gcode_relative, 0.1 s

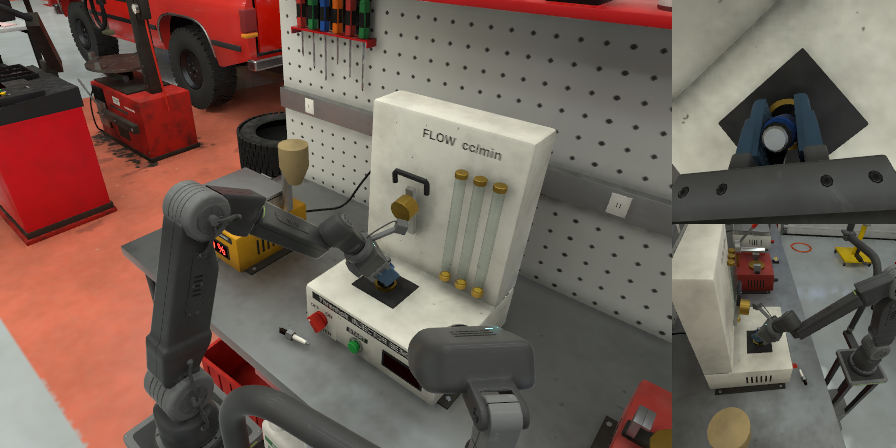R 479 -81 156, 55 -34 -77, -53 -85 0, 21. Camera -199 -551 815, 62 57 -54, 68 -73 0

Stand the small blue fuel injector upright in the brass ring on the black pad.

G91 G1 X0.0 Y0.0 Z0.0 A0.0 B0.0 C0.0 S0.0
